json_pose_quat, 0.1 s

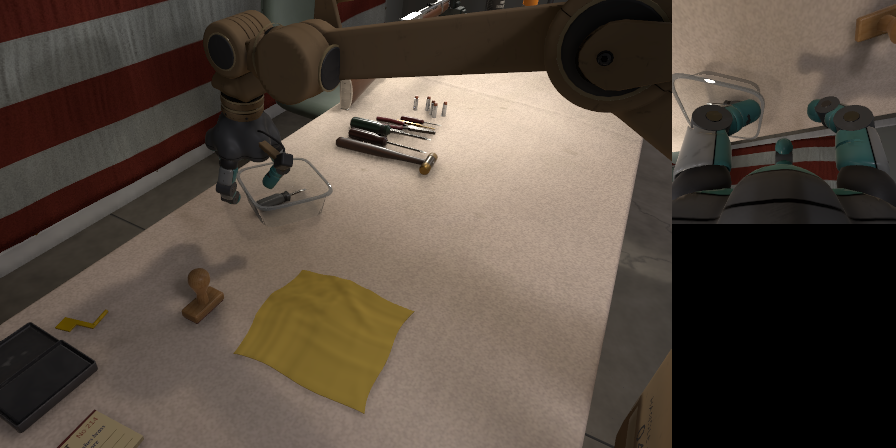R 803 -61 882, 11 -5 -99, 74 67 5, 56, tips 0 -38 120, 33 19 120, -33 19 120. Camera 347 454 1297, 39 -70 -60, -86 -51 3
{"arm": {"position": [0.803, -0.061, 0.882], "rotation": [0.061, 0.404, 0.913, -0.001], "gripper": 0.056, "thumb": [0.000, -0.038, 0.120], "index": [0.033, 0.019, 0.120], "middle": [-0.033, 0.019, 0.120]}}

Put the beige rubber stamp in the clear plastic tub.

{"arm": {"position": [0.794, -0.012, 0.883], "rotation": [0.050, 0.405, 0.913, 0.005]}}
